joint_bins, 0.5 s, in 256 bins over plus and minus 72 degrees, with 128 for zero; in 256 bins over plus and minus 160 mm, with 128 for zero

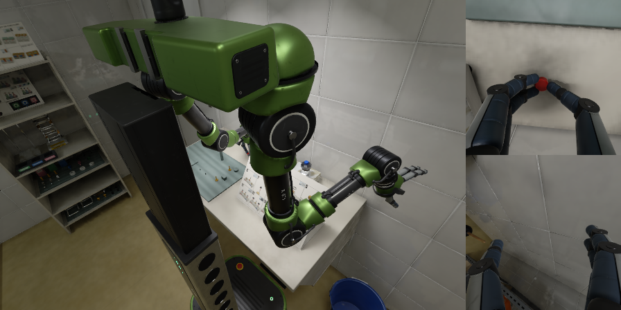R joints 24 -1 120 -6 -99 -5, 539 -435 294, 78 -37 -50, 51 -9 86, 126, tips 0 -75 146, 12 74 147, -12 74 147. L joints 13 20 57 -37 -70 -96, 564 392 34, -1 -6 -100, 6 100 -6, 11, tips 0 14 144, 12 -15 146, -12 -14 146. Torso joints 770. Base. Camera -224 -471 939, 48 63 -61, 73 -67 -12

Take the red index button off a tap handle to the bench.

128 128 128 128 128 128 255 128 128 128 128 128 128 128 128 128 128 129 123 127 131 130 1 128 133 130 128 125 129 128 126 129 128 128 128 128
